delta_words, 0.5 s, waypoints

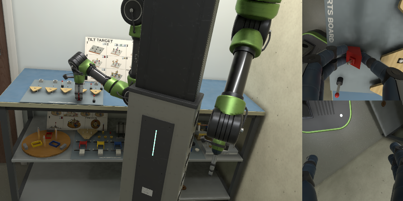R 395 750 1001, 7 98 19, 35 -21 91, 126, tips 0 -75 146, 12 74 147, -12 74 147. L -327 629 1313, 0 100 0, -16 0 99, 19, tips 0 19 145, 12 -17 146, -12 -17 147. Base. Camera 1509, 5 42 91, 99 -12 0

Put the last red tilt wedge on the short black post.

R right 0 tipaway 0i500500500m500500500 L right 14 up 47 away 13 tipaway 11 cw 7 tipleft 8 close 15t500489497i500507498m500508498 B500500500
